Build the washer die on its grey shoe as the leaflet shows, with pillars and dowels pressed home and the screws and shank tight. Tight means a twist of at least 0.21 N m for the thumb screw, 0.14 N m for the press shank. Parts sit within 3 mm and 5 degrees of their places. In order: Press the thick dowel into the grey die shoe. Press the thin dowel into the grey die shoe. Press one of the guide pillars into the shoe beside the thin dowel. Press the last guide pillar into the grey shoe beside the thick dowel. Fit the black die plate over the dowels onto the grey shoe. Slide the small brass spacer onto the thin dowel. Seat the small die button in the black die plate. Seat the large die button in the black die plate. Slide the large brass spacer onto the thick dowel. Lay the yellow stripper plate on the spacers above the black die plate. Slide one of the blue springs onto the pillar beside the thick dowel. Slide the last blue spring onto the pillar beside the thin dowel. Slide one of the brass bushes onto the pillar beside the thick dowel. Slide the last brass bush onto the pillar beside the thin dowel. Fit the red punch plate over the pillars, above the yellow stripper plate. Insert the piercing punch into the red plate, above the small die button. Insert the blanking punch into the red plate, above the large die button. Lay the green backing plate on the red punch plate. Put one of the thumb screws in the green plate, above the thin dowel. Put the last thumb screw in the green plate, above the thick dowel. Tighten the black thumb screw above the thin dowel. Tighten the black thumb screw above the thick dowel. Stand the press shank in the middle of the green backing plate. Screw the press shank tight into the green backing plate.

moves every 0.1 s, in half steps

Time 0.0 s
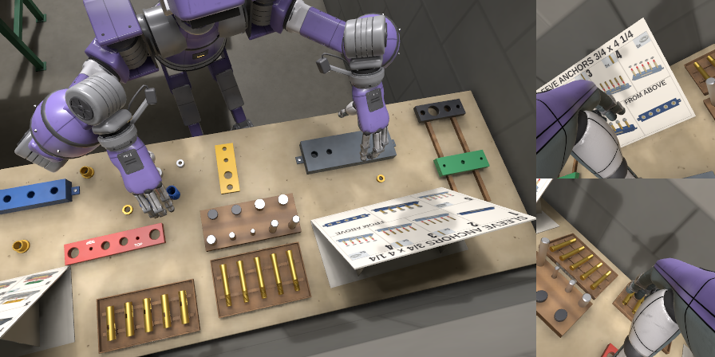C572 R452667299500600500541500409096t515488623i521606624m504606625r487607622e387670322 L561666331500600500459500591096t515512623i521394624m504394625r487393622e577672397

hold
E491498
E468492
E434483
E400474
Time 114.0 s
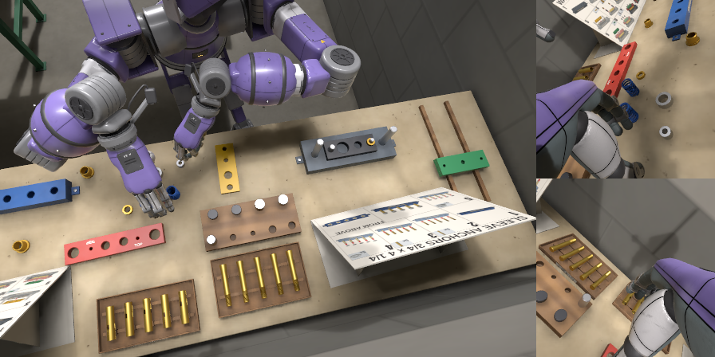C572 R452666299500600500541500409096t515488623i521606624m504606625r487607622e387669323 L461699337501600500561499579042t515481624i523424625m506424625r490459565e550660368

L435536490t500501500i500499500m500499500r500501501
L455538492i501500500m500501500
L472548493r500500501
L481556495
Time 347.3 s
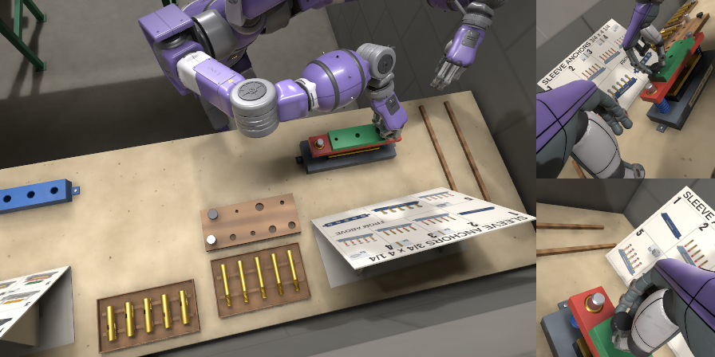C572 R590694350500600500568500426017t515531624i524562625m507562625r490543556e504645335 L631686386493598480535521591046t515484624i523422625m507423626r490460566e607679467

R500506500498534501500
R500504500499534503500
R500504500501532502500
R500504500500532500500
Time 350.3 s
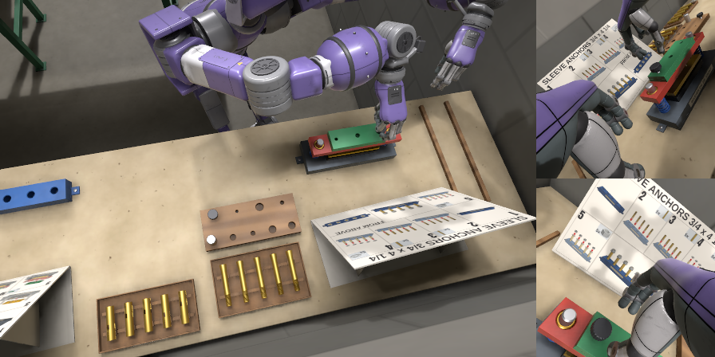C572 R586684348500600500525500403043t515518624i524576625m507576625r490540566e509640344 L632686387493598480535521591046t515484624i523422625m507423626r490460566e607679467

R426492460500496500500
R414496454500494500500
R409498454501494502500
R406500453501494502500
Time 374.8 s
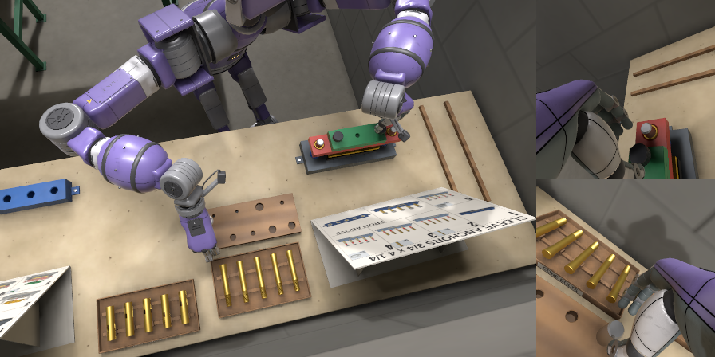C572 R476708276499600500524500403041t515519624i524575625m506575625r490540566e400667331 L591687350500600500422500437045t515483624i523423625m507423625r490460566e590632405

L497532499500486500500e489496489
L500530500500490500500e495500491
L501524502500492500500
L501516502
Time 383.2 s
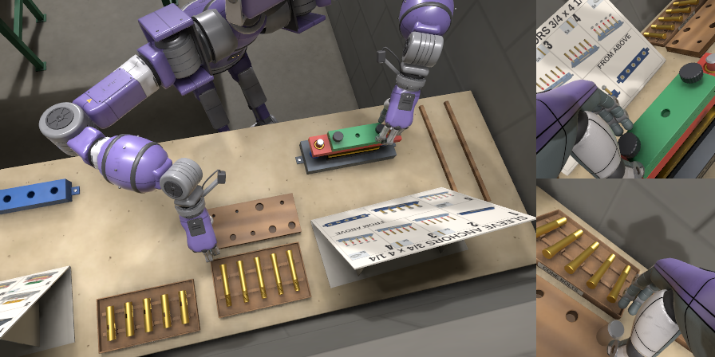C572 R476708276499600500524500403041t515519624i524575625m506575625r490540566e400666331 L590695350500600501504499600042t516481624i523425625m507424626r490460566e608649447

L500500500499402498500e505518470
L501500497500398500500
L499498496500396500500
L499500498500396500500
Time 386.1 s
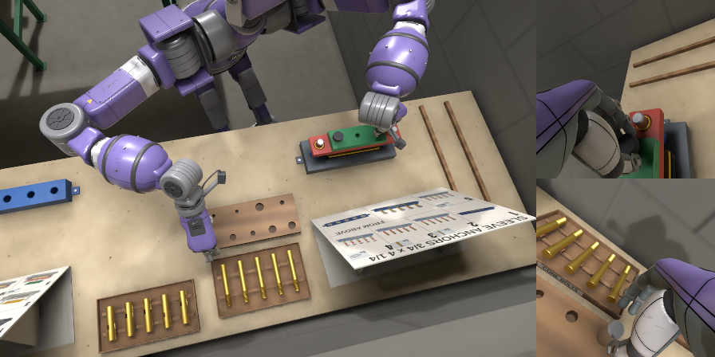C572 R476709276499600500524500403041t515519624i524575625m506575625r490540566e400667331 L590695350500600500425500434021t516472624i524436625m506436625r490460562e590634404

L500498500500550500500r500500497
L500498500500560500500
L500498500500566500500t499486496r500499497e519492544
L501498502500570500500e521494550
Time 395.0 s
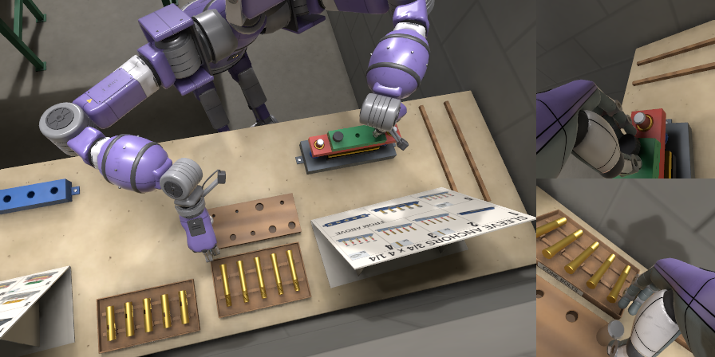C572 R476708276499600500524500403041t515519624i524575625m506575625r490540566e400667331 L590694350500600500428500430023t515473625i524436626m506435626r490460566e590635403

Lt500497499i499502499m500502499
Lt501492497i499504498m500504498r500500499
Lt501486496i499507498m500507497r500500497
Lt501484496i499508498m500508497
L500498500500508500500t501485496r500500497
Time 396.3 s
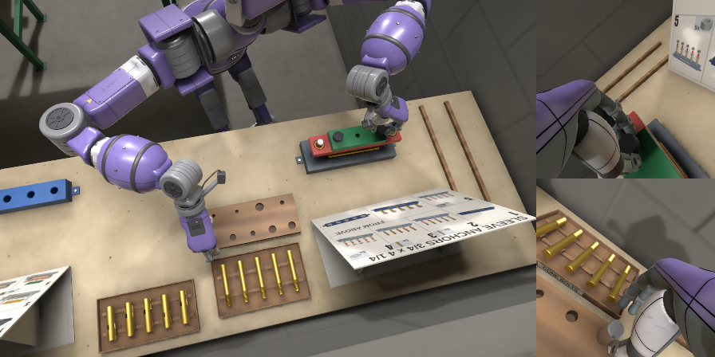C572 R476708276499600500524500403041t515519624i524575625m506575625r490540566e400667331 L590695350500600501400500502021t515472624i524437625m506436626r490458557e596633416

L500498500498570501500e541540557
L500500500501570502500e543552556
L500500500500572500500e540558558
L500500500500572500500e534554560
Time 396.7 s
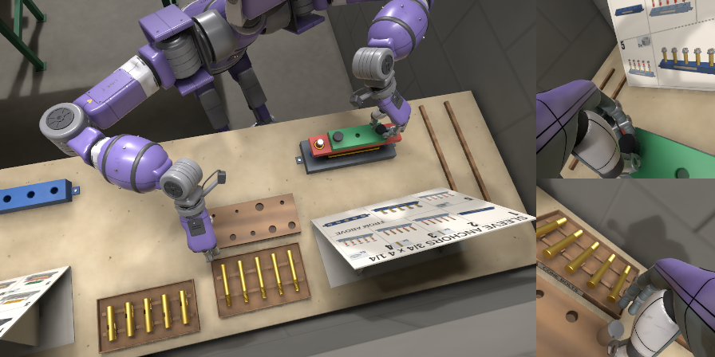C572 R476708276499600500524500403041t515519624i524575625m506575625r490540566e400667331 L590695350500600500411500545021t515472624i524437625m506436626r490458556e604643428

L502500499500570500500e525542559
L502500499501572502500e517530560
L502500499500570500500
L500500500500572500500
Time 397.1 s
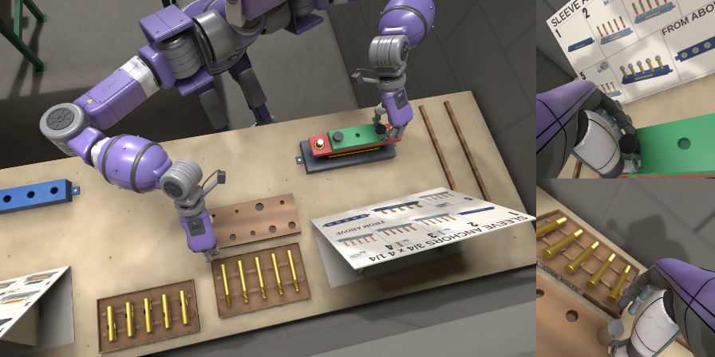C572 R476709276499600500524500403041t515519624i524575625m506575625r490540566e400667331 L591695350501600500449500586021t516472624i524437625m506437625r490458556e608650439

L500500500499572503500
L502500499499570503500
L501500502501572502500e504518522
L500500500500572500500e503512507
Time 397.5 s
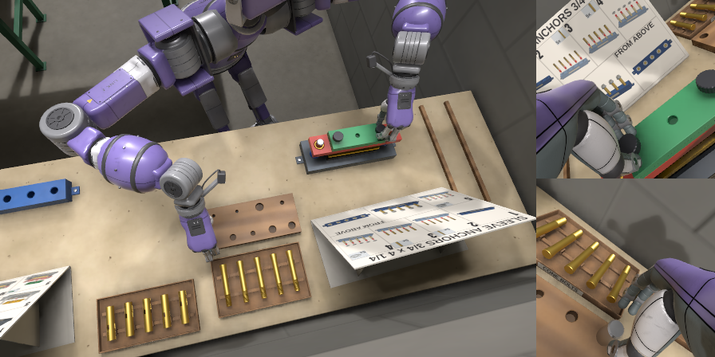C572 R476708276499600500524500403041t515519624i524575625m506575625r490540566e400667331 L590695350500600500497500600021t516472624i524436626m506437626r490458556e610656445

L500500500500572500500
L500500500500572500500
L500500500501572502500
L500500500501572502500
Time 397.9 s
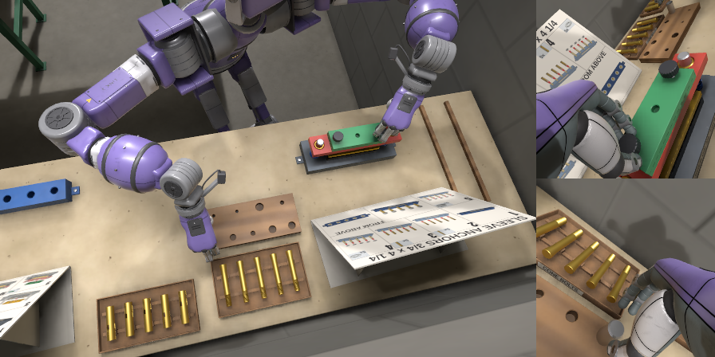C572 R476709276499600500524500403041t515519624i524575625m506575625r490540566e400666331 L590695350500600500546500589021t516472624i524436626m506437626r490458556e610659443

L500500500500572500500
L500500500502572499500e497504448
L500502500502572499500t499486496r500499499e495500442
L500502500503572501500e492500435
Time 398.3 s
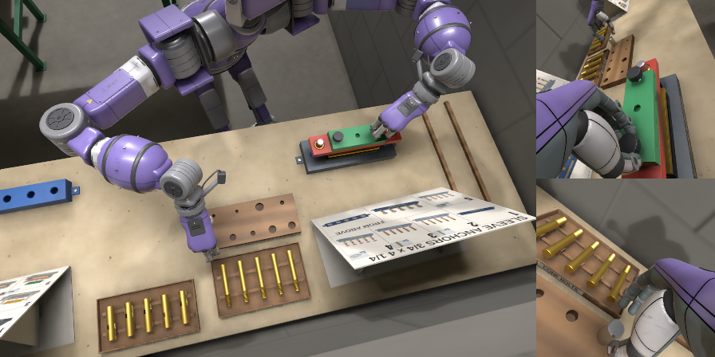C572 R476709276499600500524500403041t515519624i524575625m506575625r490540566e400667331 L590695350500600499583500556020t516472624i524436626m506437626r490457556e610661434

L500500500503572501500e488502432
L500502500502574499500e484500427
L500502500502572499500e481494428
L500500500502574499500e475490426
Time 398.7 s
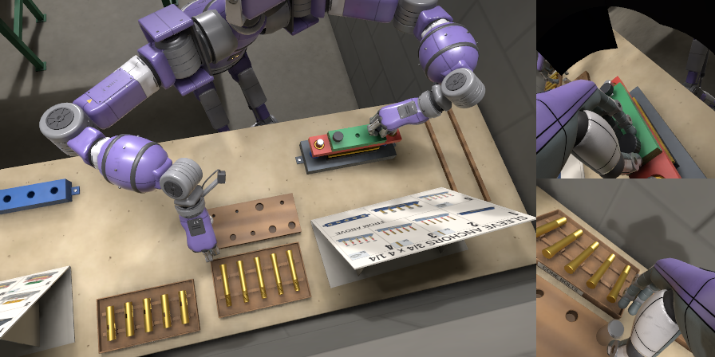C572 R476708276499600500524500403041t515519624i524575625m506575625r490540566e400667331 L590695350499600499600501508020t516472624i524436626m506437626r490457556e607661420

L500500500502572499500e473490431
L500500500501570497500e473494435
L500500500503564497500e472494440
Re501494502 L500500500504552499500e474484456
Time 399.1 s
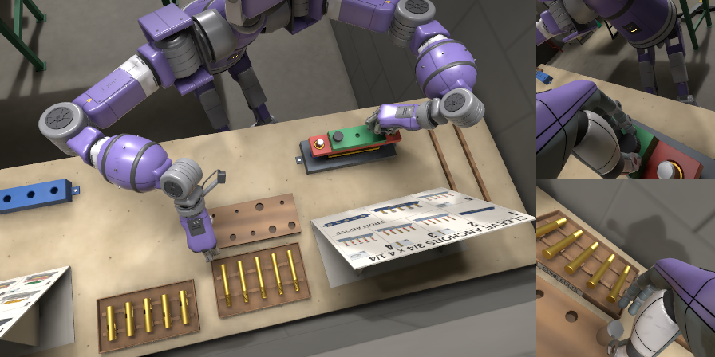C572 R476708276499600500524500403041t515519624i524575625m506575625r490540566e400666331 L590695350499600499594500466020t516472624i524436626m506436626r490457556e602659408

L500500500502540499500e478472472
L501500502501524497500t498486496e485470484
L501500502501510497500
hold
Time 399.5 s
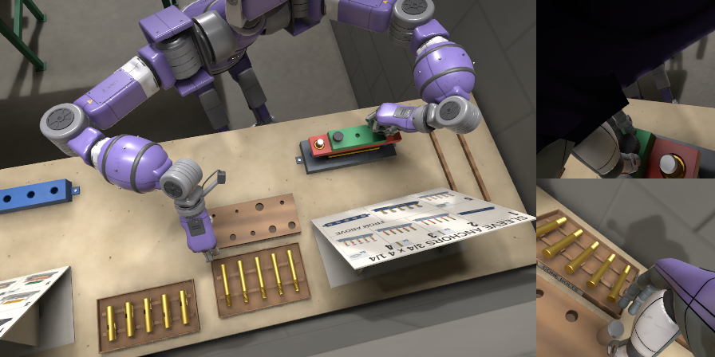C572 R476708276499600500524500403041t515519624i524575625m506575625r490540566e401667331 L590695350500600500586500449020t515472624i524436626m506436626r490457556e599655404

hold
Lt500488497i499507498
Lt500494499i499503499m500503499
L502500499t501500500i500499500m500499500
Lt500501500
Lt500501500i500498500m500499500
Lt500502500i500498500m500498500
L500500500t500504500i500496500m500496500
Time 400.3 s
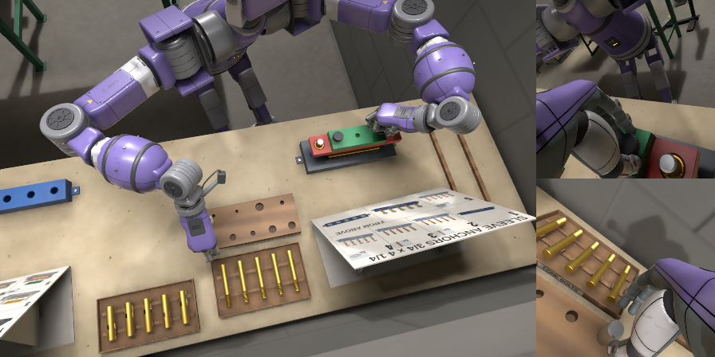C572 R476708276499600500524500403041t515519624i524575625m506575625r490540566e400667331 L590695350500600500586500449025t515474625i525434626m506434626r490457556e599655404

Lt500509500i500491500m500489499r500502504
Lt500507500i499492500m500492500r500503506
Lm500495500r500503507
Lr500501506
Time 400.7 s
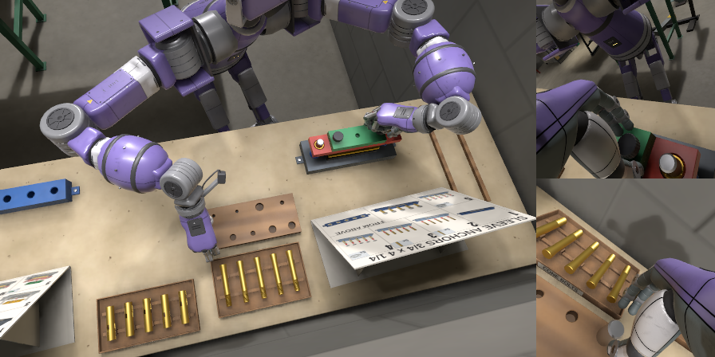C572 R476708276499600500524500403041t515519624i524575625m506575625r490540566e401667331 L590695350500600500586500449042t515481625i524425626m506424626r490460561e599655404

Lr500500504
hold
L500500500500488500500r500500501
L500500500500472500500r500500501
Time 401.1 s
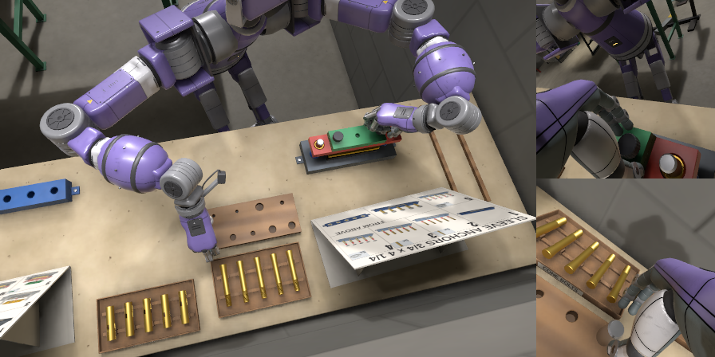C572 R476708276499600500524500403041t515519624i524575625m506575625r490540566e400667331 L590695350500600500586500449043t515482624i524425626m506424626r490460565e599655405

L500500500500450500500
L500502500500432500500e527498558
L500500500500414500500m500501500e532496576
L500498500500406500500e530496589
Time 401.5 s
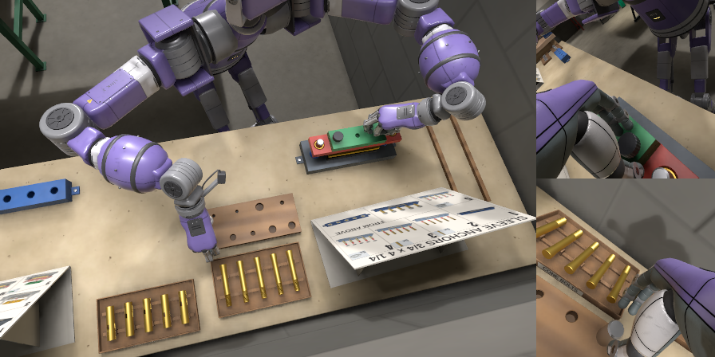C572 R476708276500600500524500403041t515519624i524575625m506575625r490540566e400667331 L590695350501600500600499494043t515482624i524425626m506424626r490460566e604655415

L501500502498400501500e529498596
L501500502498398501500e521494599
L501500502498400501500e513490594
L500500500498400501500e506488586
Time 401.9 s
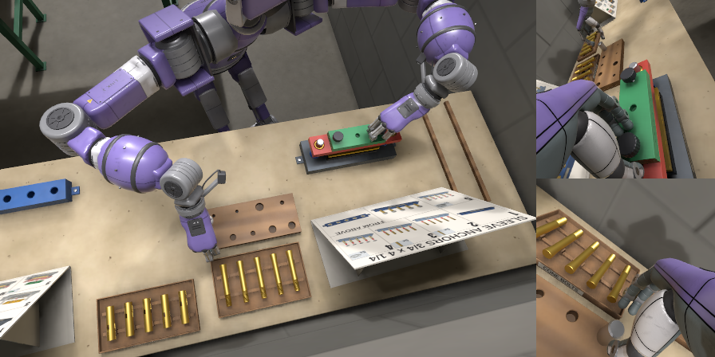C572 R476709276499600500524500403041t515519624i524575625m506575625r490540566e400667331 L590695350501600501579499561042t515482624i524425626m506425626r490460566e609653434

L498498501498400501500e503492574
L498500501498398501500e499494558
L500500500498400501500e494484541
L500502500498404501500e496490519
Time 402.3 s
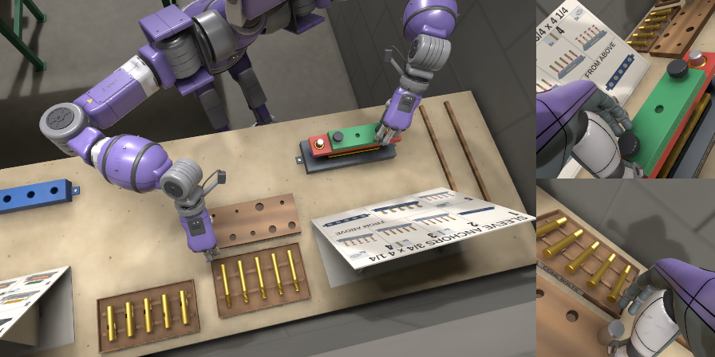C572 R476709276499600500524500403041t515519624i524575625m506575625r490540566e400667331 L591695350500600501520499598042t515482624i524425626m506425626r490460566e609651446

L497498499499406498500e502506495
L500500500500402500500e502506471
L500500500500400500500
L499498498499400498500
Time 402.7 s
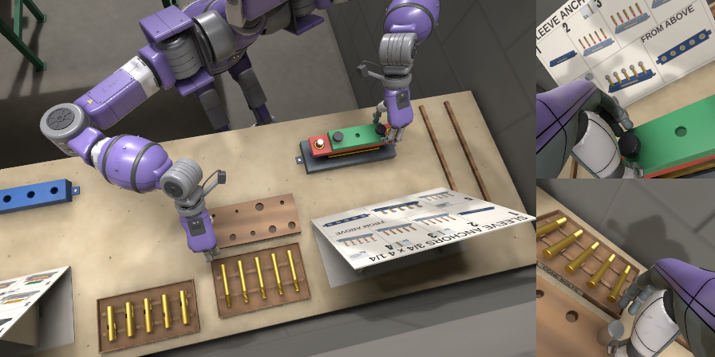C572 R476709276499600500524500403041t515519624i524575625m506575625r490540566e401667331 L591695350500600500461499592042t515482624i524425626m506425626r490460566e608650442

L499498498499400498500e488478419
L501500497502398499500e482480408
L502502499502398499500e473470408
L501502502502398499500e463466409
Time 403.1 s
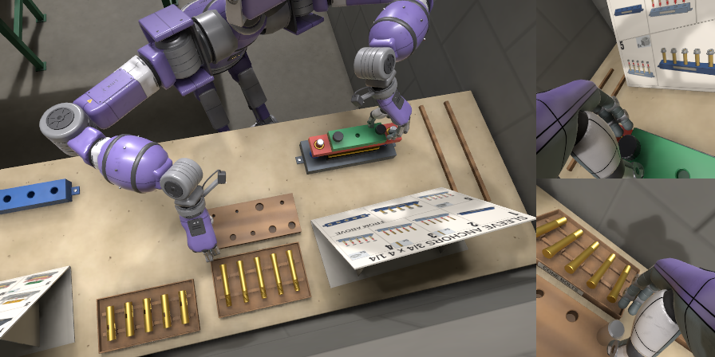C572 R476709276499600500524500403041t515519624i524575625m506575625r490540566e401667331 L591695350499600500407500537042t515482624i524425626m506425626r490460566e605646425

L498498501502398499500e460472415
L498502501504398500500e455472419
L498500501504404499500e449460430
L498500501502412499500e452464443
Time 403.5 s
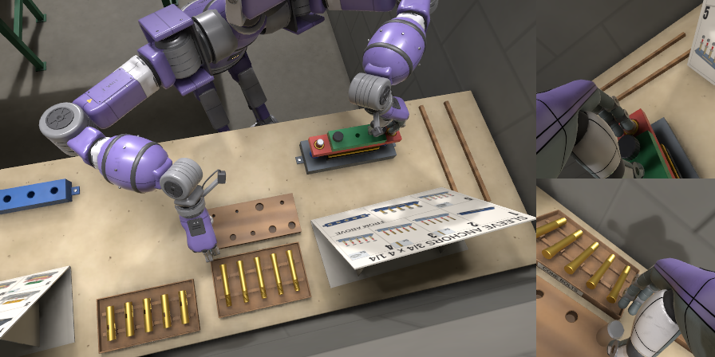C572 R476708276499600500524500403041t515519624i524575625m506575625r490540566e400666331 L591695350499600500403499475042t515482624i524425626m506425626r490460566e596639410

L498500501500426500500e458472458
L500498500500442500500e471486469
L500498500502464499500e484496481
hold
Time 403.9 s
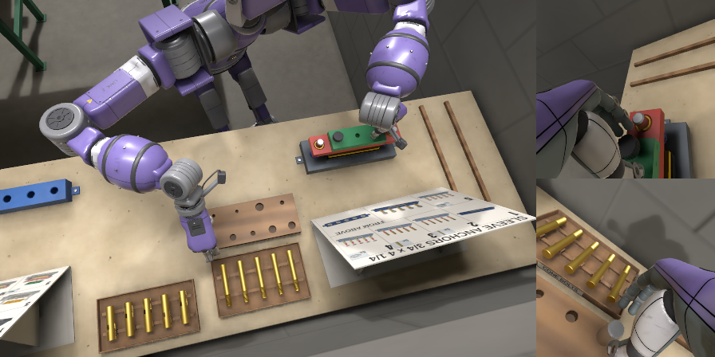C572 R476708276499600500524500403041t515519624i524575625m506575625r490540566e400667331 L590695350500600500428500431042t515482624i524425626m506425626r490460566e590635403

hold
L500500500500500500500
Lt500499500i500501500m500501500
Lt500493500i500507500m500507500
Lt500488500i500512500m500512500
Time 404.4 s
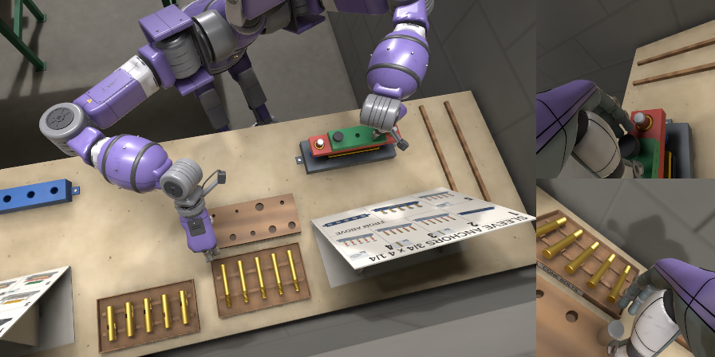C572 R476708276499600500524500403041t515519624i524575625m506575625r490540566e400667331 L590695350500600501428500430034t515478625i524429626m506429626r490460566e590635403

Lt500488500i500513500m500513500
Lt500490500i500507500m500506500
Lt501498499i500502499m500502499
Lt501493497i499503498m499505497r500500499
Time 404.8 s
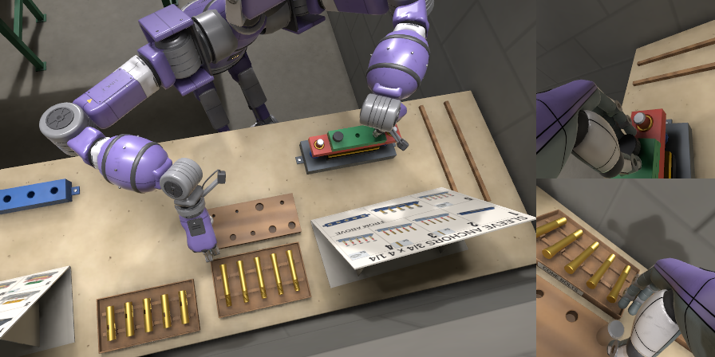C572 R476708276499600500524500403041t515519624i524575625m506575625r490540566e400667331 L590694350500600501428500430023t515473625i524436626m507435627r490460566e590635403

Lt501487496i499506498m499507497r500500497
Lt502485496i499507498m500508497
L500500500500508500500m500508497r500500497
L500500500500518500500t502485496i499507498r500500497
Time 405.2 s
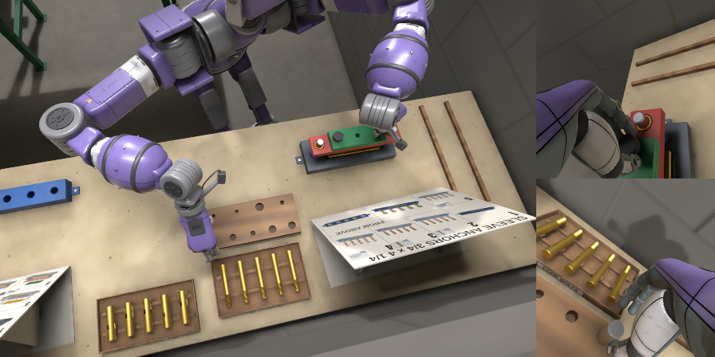C572 R476708276499600500524500403041t515519624i524575625m506575625r490540566e400667331 L590695350500600501426500433021t515472624i524437625m506436626r490460562e590635403

L500500500500534500500r500500497
L500500500500548500500t500485496r500500497
L500500500498560501500
L500500500498568501500r500499497e519492544
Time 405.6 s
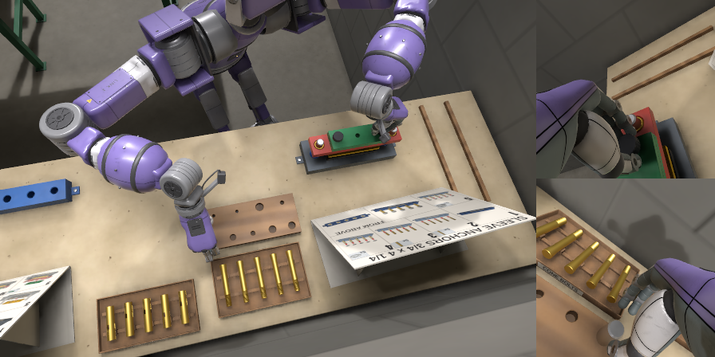C572 R476709276499600500524500403041t515519624i524575625m506575625r490540566e400667331 L590695350500600500407500463021t515472624i524437625m506436626r490460559e593635408

L500500500500572500500e521492550
L500500500500570500500e524500551
L499500498500572500500r500499499e534520555
L500500500500572500500e541538555
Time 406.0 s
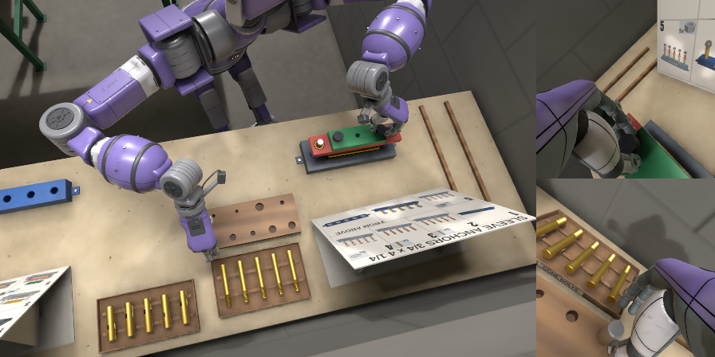C572 R476709276499600500524500403041t515519624i524575625m506575625r490540566e400667331 L590695350501600501401500513021t515472624i524437625m506436626r490458557e598635418

L500500500500570500500e543552556
L502500499501572502500r500499499e541558557
L502500499501570502500e533554558
L502500499498572501500e524542562
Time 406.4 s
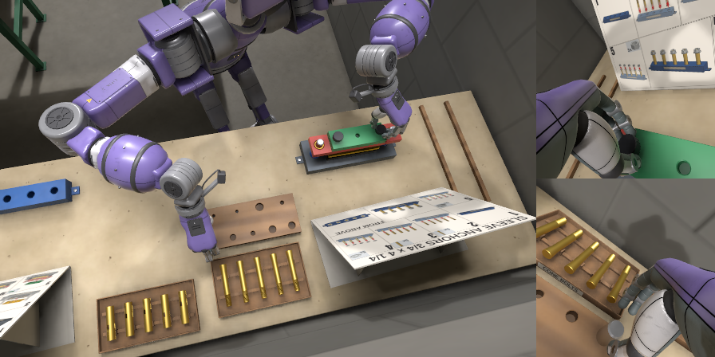C572 R476709276499600500524500403041t515519624i524575625m506575625r490540566e400666331 L591695350500600501420500560021t515472624i524437625m506437625r490457556e606646430

L500500500498570501500
L500500500500570500500
L502500499500570500500
L502500499501570502500
